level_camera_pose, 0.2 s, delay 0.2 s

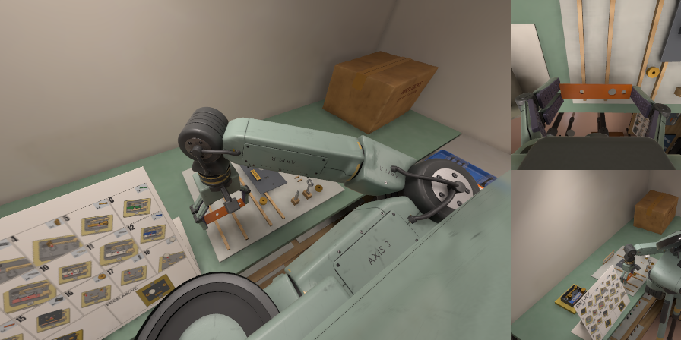R -80 431 245, 0 100 0, 86 0 51, 108. Base. Head -30 48. Camera 518, 0 74 67, 100 0 0
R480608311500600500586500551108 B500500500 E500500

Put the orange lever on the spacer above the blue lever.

R480604311501600500586499551102
